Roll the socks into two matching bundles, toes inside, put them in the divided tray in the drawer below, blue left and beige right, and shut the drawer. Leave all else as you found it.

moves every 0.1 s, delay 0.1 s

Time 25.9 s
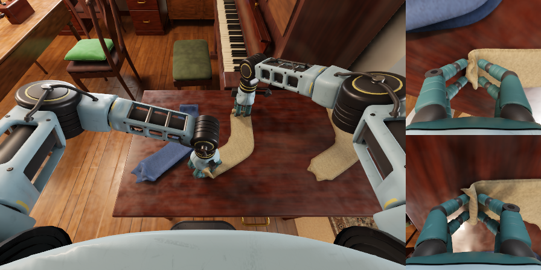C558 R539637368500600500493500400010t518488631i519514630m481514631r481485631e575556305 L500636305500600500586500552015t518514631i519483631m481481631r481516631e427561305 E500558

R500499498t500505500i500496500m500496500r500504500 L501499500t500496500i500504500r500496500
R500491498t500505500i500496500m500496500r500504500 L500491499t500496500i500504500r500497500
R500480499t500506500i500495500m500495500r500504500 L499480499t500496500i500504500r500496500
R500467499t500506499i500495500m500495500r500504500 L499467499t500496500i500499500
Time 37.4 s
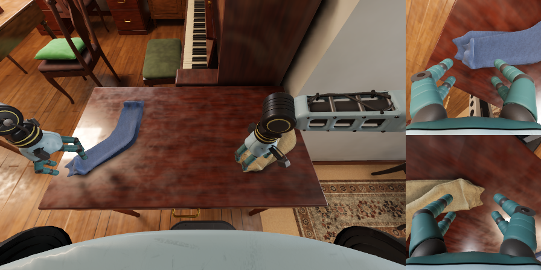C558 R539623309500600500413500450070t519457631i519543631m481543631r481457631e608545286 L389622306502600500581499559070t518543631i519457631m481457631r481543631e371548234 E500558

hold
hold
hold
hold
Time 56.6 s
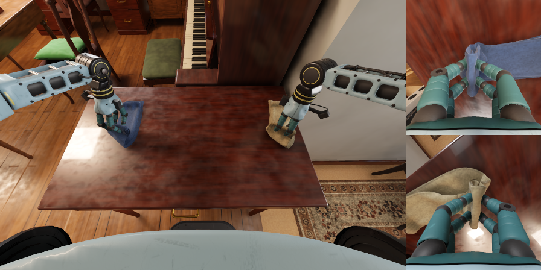C558 R573626340492598482452481415003t519494631i519513633m481510632r481490632e610545283 L418627342494596472526529592003t518507631i519487632m481489632r481509631e392550288 E500558

R512504518490482505500 L509512521487484504500
R511506517491483504500 L508514520488486503500
R510509516491484503500 L508512515491488502500r500466476
R511512517491485502500 L506508508495493501500
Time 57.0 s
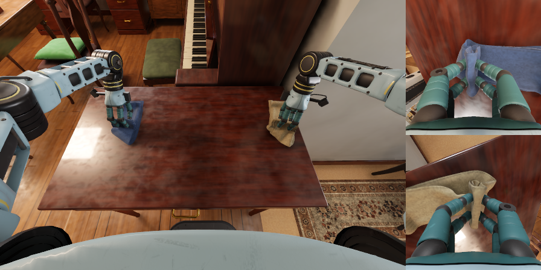C558 R577628346491594468472466410003t520494631i519513633m481510632r481491632e601549292 L421631349497590456507544589003t518507631i519487632m481489632r481508631e410557300 E500558

R511514518491485501500
R508511513494488501500
R503506505497493500500
R501502500
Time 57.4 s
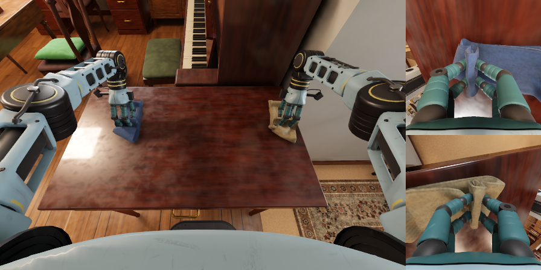C558 R581632351494590457488456411003t520494631i519513633m481510632r481491632e583558301 L422632351499588453503547588003t518507631i519487632m481489632r481508631e421561303 E500558

hold
L500499497500499501500
L500499498
hold
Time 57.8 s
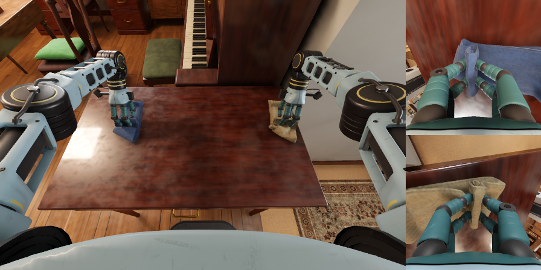C558 R581632352495590457488456411003t520494631i519513633m481510632r481491632e580560302 L422632351498588453503547588003t518507631i519487632m481489632r481508631e421561303 E500558

hold
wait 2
R500498498t499519489i500466479m500468479r500530480 L500498497t501482489i500534479m500531479r500472482
R500496498t499496498i500491494m500493494r500505495 L500496498t501504498i500509494m500506494r500497496
R500493498t499476501i500521499m500523499r500476500 L500493498t501528501i500479499m500477499r500526501
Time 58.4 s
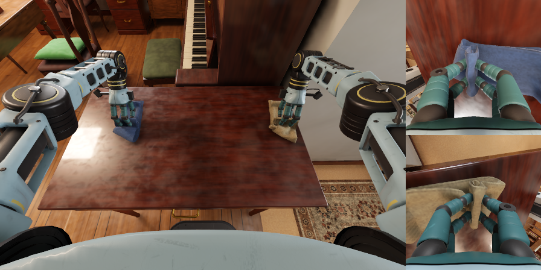C558 R581632352495590457488456411004t520493631i519513633m481511632r481490632e580560302 L422632351498588453502547588004t518507631i519487632m481489632r481508631e422561303 E500558

R500489498501500500500t499465500i500530499m500532499r500467500 L500489498502500500500t501533501i500469499m500468499r500534501
R500483498507501498500t500466499i500535499m500536499r500464499e529477491 L500482497508501499500t500534499i500464499m500465499r500537499
R500476497513502497500t500482499i500519499m500520499r500480499e545465482 L499476497514502498500t500516499i500481499m500481499r500519499
R499475492518503497500t500495499i500507499m500507499r500493499 L499475493519503498500t500504499i500493499m500493499r500507499
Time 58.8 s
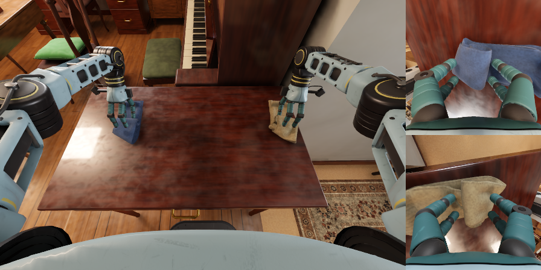C558 R581628352497592461487461409066t519458631i519540632m481541631r481459631e584556300 L422628351498591458503543590068t519543631i519459631m481459631r481541631e416558302 E500558

R499478489520504497500t500501500 L500478490521503497500
R499484487521504497500m500499500r500501500 L501484488522503497500i500501500m500501500r500499500
R499488487521504497500 L502488488521503497500t500499501m500501501
R499492485520504497500 L502492486521503497500
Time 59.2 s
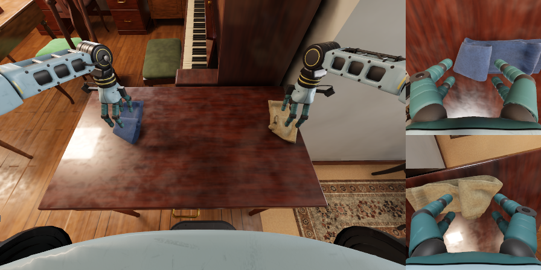C558 R581622350500599484482484403071t519457631i519544631m481544631r481456631e602544291 L422622350499598482508518598071t519543631i519456631m481456630r481544631e396549292 E500558

R499495482520504497500 L502495484521503497500
R498497481520504497500 L501497482521503497500
R498497480520503496500 L501498481521503497500
R498498480520503496500 L502498481521503497500
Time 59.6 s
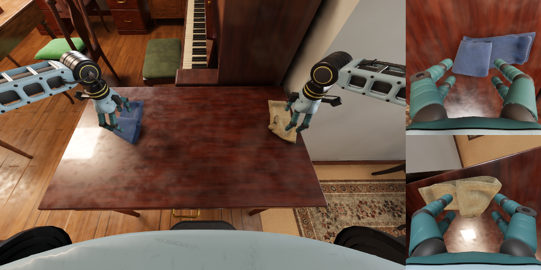C558 R581620345505599509477510403071t519457631i519543631m481544631r481457631e614542278 L423620345501600508511492599070t519543631i519457631m481457631r481543631e384547279 E500558

R499498480520503496500 L502499482521504497500
R499499480520504497500 L502499482521504497500
R499499482519504497500 L502499483520503497500
R498499487513502498500 L501498488514502498500
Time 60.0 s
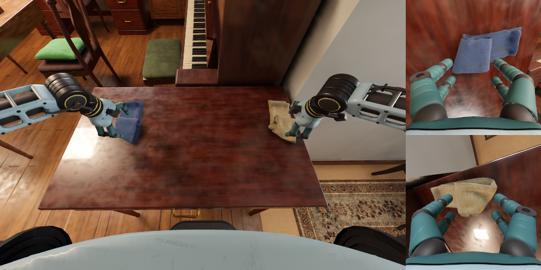C558 R581619339511594533474534410071t519457631i519543631m481544631r481457631e621544266 L423620340505594533515467593070t519543631i519457631m481457631r481543631e376548265 E500558

R499500493507501499500 L501499494
L500500498
hold
hold
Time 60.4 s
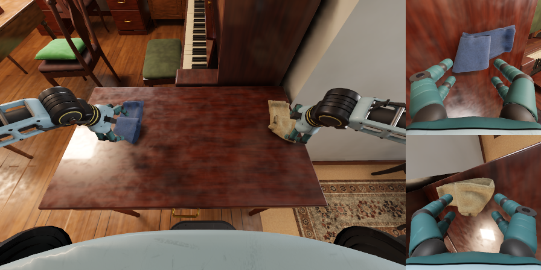C558 R581619337512590541474543414071t519457631i519543631m481544631r481457631e623546261 L424619338507591541516458589070t519543631i519457631m481457631r481543631e373549258 E500558

R498511500500503500500t500506500i500495500m500495500r500505500 L498511499500502500500t500496500i500506501m500504500r500494501
R496522501500506500500 L495523500501504500500
R495530502500508500500t500506500i500495500m500495500r500505500 L494530501500505500500i500505500r500495500
R495530502500508500500t500505500i500495500m500495500r500505500 L493530502500505500500t500496500i500505500m500504500r500495500
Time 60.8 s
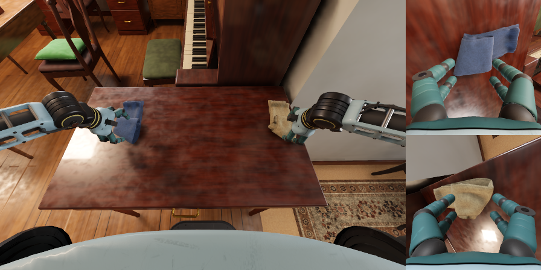C558 R580624338514590540470543415062t519462631i519540631m481540631r481460631e622546263 L423624339508591541518458589062t519540631i519461631m481460631r481539631e373550258 E500558

R496525500500506500500t500505500i500495500m500495500r500505500 L496525500500504499500t500495500i500505500m500504500r500495500
R498520499t500505500i500495500m500495500r500505500 L498520499i500505500m500505500r500495500
R499512498t500505500i500495500m500495500r500505500 L499512498t500495500i500505500m500505500r500495500
R500507498t500505500i500495500m500495500r500505500 L500506498t500495500i500505500m500505500r500495500
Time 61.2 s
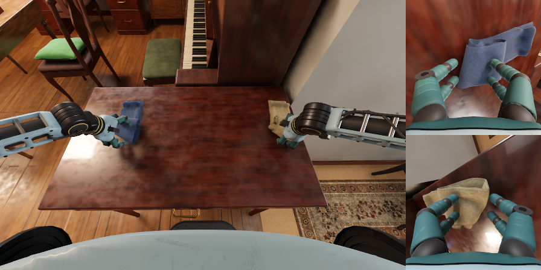C558 R579633338517590539464543417051t519468631i519535631m481535631r481465631e619548269 L421633339511591541522458588052t519535632i519466631m481464631r481534631e374552259 E500558

Rt500505500i500495500m500495500r500505500 L500503498t500495500i500505500m500505500r500495500
R500502499t500505500i500495500m500495500r500505500 Lt500494500i500505500m500505500r500495500
R500502499t500505500i500495500m500495500r500505500 L500502499t500494500i500506500m500505500r500495500
R500502499t500504500i500495500m500495500r500505500 L500502499t500494500i500506500m500505500r500494500
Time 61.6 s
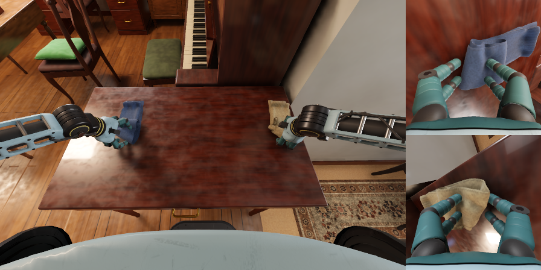C558 R579634338517590539464543417039t519474631i519529631m481529631r481470631e619549270 L421634339511591541522458588041t519529632i519472631m481470631r481529631e374552260 E500558

R500502499t500504500i500495500m500495500r500505500 L500502499t500494500i500506500m500505500r500494500
R500502499t500504500i500495500m500495500r500505500 L500502499t500494500i500506500m500505500r500494500
R500502499t500504500i500495500m500495500r500505500 Lt500494500i500506500m500505500r500494500
R500502499t500504500i500495500m500495500r500505500 L500502499t500493500i500506500m500505500r500494500e501497504
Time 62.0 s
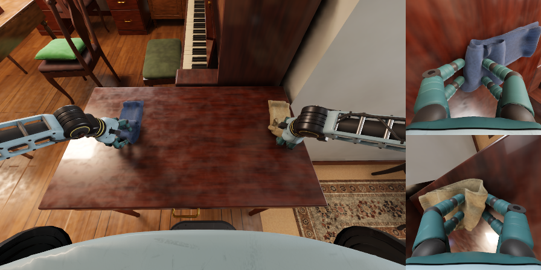C558 R579635338517590539464543417028t519479631i519523631m481523631r481475631e619549270 L421635338511591541522458588027t519522632i519478631m481476631r481522631e374552260 E500558

R500502499t500504500i500495500m500495500r500505500 L500502499t500493500i500506500m500505500r500494500
R500502499t500504500i500496500m500496500r500505500 L500502499t500493499i500506500m500505500r500494500
R500502499t500504500i500496500m500496500r500506499 L500502499t500493499i500506500m500505500r500494500
R500501497t500504500i500496500m500496500 L500502499t500493499i500506499m500505500r500494499
